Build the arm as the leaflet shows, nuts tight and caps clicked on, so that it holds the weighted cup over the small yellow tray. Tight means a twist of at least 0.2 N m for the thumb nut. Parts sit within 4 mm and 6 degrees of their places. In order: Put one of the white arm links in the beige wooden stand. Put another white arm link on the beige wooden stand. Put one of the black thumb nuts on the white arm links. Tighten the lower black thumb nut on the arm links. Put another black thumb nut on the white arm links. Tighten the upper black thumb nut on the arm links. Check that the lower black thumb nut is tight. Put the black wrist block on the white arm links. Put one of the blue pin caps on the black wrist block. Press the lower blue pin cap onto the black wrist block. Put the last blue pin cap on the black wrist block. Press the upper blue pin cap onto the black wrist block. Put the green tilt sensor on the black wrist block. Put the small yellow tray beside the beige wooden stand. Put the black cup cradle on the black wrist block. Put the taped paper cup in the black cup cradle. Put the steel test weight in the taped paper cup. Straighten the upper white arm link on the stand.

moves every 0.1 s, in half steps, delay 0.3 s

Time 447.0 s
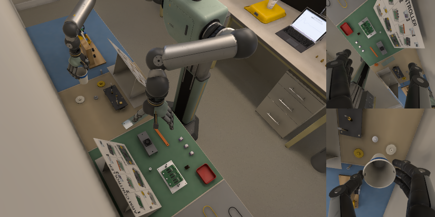C558 R396770481496600497433495425065t500455644i523535646m500538647r477536647e427674544 L509700361499600500400500502126t500576645i523426647m500426647r477426647e577622395

R451466607497524506500e511484578
R453468611497526506500e513492574
R455470611499526506500e516494568
R456472614499524508500
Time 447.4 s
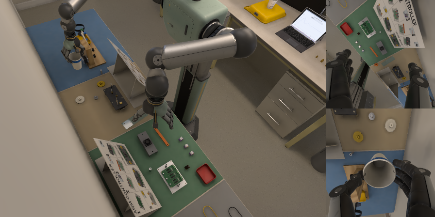C558 R383763504491599496421490440065t500455645i523536646m500538647r477536647e427671565 L509700361500600500400500502126t500576645i523426647m500426647r477426647e577623395

R458472616499524508500
R462476614500524504500
R464478615500524504500
R468484617500524502500
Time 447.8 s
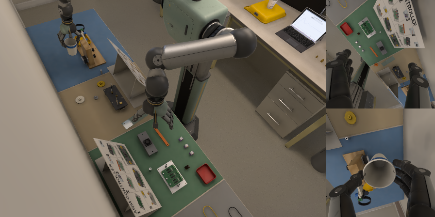C558 R374757525486599496412486454066t500455645i523536646m500538647r477536647e431670583 L509700361500600500400500502126t500576645i523426647m500426647r477426647e577623395

R472486620500524500500
R480490618500524498500e515496526
R487496623500524496500
R495500614501520494500
